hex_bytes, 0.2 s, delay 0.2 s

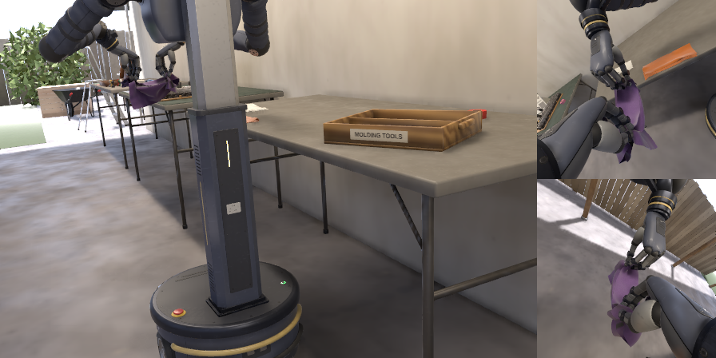R -425 80 2171, -1 100 -2, -100 -1 -6, 0, tips 16 41 123, 20 57 125, 4 56 125, -13 51 122, -27 53 109. L -557 79 2125, 2 100 -1, -77 1 -63, 0, tips 14 -43 122, 21 -56 125, 4 -56 124, -13 -52 122, -27 -54 109. Base. Camera 1086, -2 25 97, 100 8 0

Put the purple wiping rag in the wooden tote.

800800800800800800FFF8008008008008008008008008008008008007FF7F4800800800800800800800FFF800800800800800800800800800800800800800800800511800804
